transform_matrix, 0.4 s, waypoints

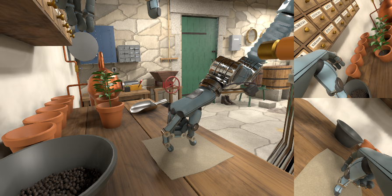R 401 213 17, 0 0 -100, 68 73 0, 26, tips 17 55 128, 16 125 127, 7 69 82, -9 63 71, -20 61 63. L 476 363 307, 0 0 -100, -100 0 0, 108, tips 16 -23 126, 25 -155 127, 6 -155 127, -11 -156 122, -28 -156 103. Camera 323 582 228, 42 -88 -22, -91 -42 -5
right matrix: -0.733 0.681 0.001 0.401 0.681 0.733 0.002 0.213 0.001 0.002 -1.000 0.017; gripper: 0.026; thumb: 0.017 0.055 0.128; index: 0.016 0.125 0.127; middle: 0.007 0.069 0.082; ring: -0.009 0.063 0.071; little: -0.020 0.061 0.063
left matrix: -0.001 -1.000 -0.001 0.476 -1.000 0.001 -0.002 0.363 0.002 0.001 -1.000 0.307; gripper: 0.108; thumb: 0.016 -0.023 0.126; index: 0.025 -0.155 0.127; middle: 0.006 -0.155 0.127; ring: -0.011 -0.156 0.122; little: -0.028 -0.156 0.103

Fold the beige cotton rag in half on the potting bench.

right matrix: -0.693 0.721 0.005 0.388 0.721 0.693 -0.002 0.171 -0.005 0.002 -1.000 0.011; gripper: 0.024; thumb: 0.016 0.054 0.127; middle: 0.007 0.069 0.081; ring: -0.009 0.063 0.072
left matrix: -0.001 -1.000 -0.001 0.476 -1.000 0.001 -0.001 0.363 0.001 0.001 -1.000 0.307
